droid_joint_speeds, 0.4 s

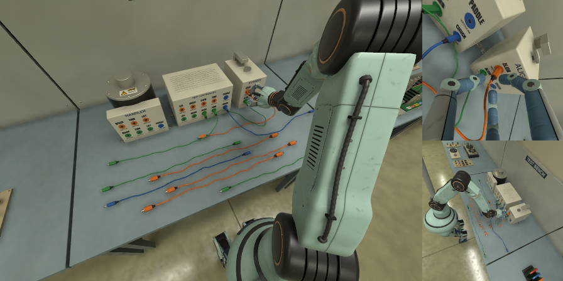R joints 34 28 117 -53 -39 90, 551 -248 139, 84 -1 -54, 26 -87 42, 29, tips 0 -23 146, 18 11 145, -19 11 146. Torso joints 280. Base. Head -22 55. Camera 39 183 670, 53 -21 -82, -38 -93 0

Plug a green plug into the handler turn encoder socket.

[0.04, -0.19, 0.23, -0.41, -0.12, 0.11, 0.81, 0.000, -0.001, 0.001, 0.005, 0.004, 0.003, -0.004, 0.002, 0.003, 0.000, 0.000, 0.000, 0.000, 0.00, 0.00]
